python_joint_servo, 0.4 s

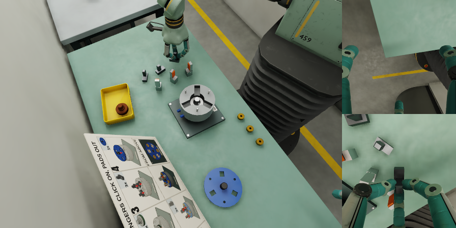R joints 115 80 -111 128 -120 109 15, 342 -386 82, 0 1 -100, -100 4 0, 7, tips 0 -13 146, 11 7 145, -8 5 145. L joints 121 49 -105 95 -111 120 -86, 486 302 218, 0 0 -100, 0 -100 0, 142, tips 0 82 147, 71 -41 147, -71 -41 147. Torso joints 281. Base. Camera 731 3 689, -28 -34 -90, -68 73 -6
right.servo_j([2.013, 1.392, -1.940, 2.236, -2.086, 1.909, 0.257])
right.gripper.move(0.007)
right.move_thumb(0.000, -0.013, 0.146)
right.move_index(0.011, 0.007, 0.145)
right.move_middle(-0.008, 0.005, 0.145)
left.servo_j([2.106, 0.864, -1.829, 1.663, -1.931, 2.092, -1.506])
left.gripper.move(0.142)
left.move_thumb(0.000, 0.082, 0.147)
left.move_index(0.071, -0.041, 0.147)
left.move_middle(-0.071, -0.041, 0.147)
torso.move(0.281)
base.move(0.000, 0.000, 0.000)

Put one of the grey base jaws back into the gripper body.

right.servo_j([2.058, 1.094, -1.800, 2.171, -1.927, 1.978, 0.562])
right.gripper.move(0.000)
right.move_thumb(0.000, -0.001, 0.140)
right.move_index(-0.001, -0.006, 0.136)
right.move_middle(0.000, 0.000, 0.140)
left.servo_j([2.105, 0.864, -1.829, 1.664, -1.932, 2.091, -1.505])
